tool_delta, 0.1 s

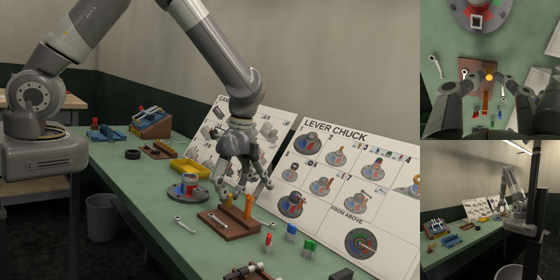R 94 327 788, 0 100 0, 78 0 63, 17, tips 0 -23 176, 30 124 157, 0 18 178, -30 123 159. Base. Camera 390, 3 24 97, 99 -12 0

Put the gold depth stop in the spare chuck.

R500500500500500500483t500501500i500500500m500494500r500502498 B500500500
